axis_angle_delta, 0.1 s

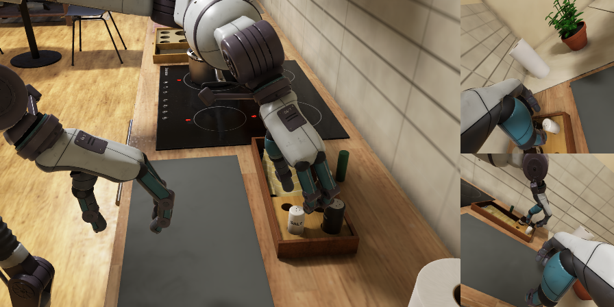R 573 -170 1053, 9 3 -100, 96 26 10, 68, tips 21 13 154, 30 102 154, 6 102 154. L 821 -17 1030, 16 13 -98, -70 71 -2, 44, tips 21 -26 154, 30 -90 154, 5 -90 155. Base. Camera 840 -619 1483, -19 82 -53, 97 23 0

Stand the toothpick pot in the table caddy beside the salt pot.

right position: 0.0 0.0 0.0; gripper: 6.8; thumb: 0.0 0.0 0.0; index: 0.0 0.0 0.0; middle: 0.0 0.0 0.0
left position: -0.1 2.0 1.4; rotation: -0.05 0.25 -0.97 1.9; thumb: 0.0 0.0 0.0; index: 0.0 0.0 0.0; middle: 0.0 -0.1 0.0
base: 0.0 0.0 0.0
